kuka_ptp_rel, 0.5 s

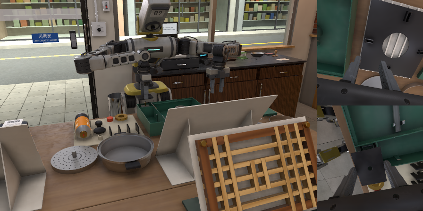R joints 85 40 -82 131 -91 96 0, 310 -114 125, 0 -1 -100, 100 -1 0, 59. L joints 86 56 -80 108 90 -97 51, 423 248 144, 0 0 -100, 1 100 0, 40. Torso joints 377. Base. Camera 1559 -443 564, -89 29 -36, 31 95 -1

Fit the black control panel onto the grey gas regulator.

R: PTP_REL {A1 -1.39, A2 -0.67, A3 -1.32, A4 -0.41, A5 -2.28, A6 -0.91, A7 0.16}
R: GRIP(54.6)
L: PTP_REL {A1 -0.04, A2 0.08, A3 0.00, A4 -0.05, A5 0.00, A6 0.06, A7 -0.12}
